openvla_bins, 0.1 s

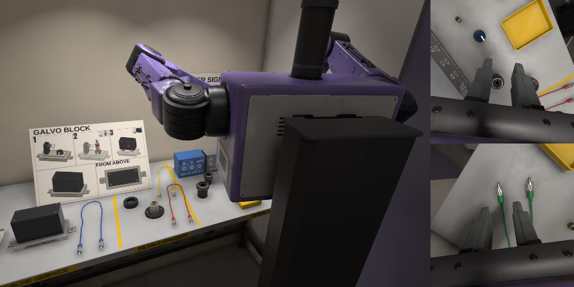R 271 123 1072, -11 97 23, -96 -16 24, 32. L 50 -2 1042, 24 93 29, -27 35 -90, 30. Base. Camera 627, 5 -91 -41

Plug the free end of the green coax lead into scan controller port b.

128 128 128 128 128 128 86 128 128 128 128 128 128 81 128 128 128
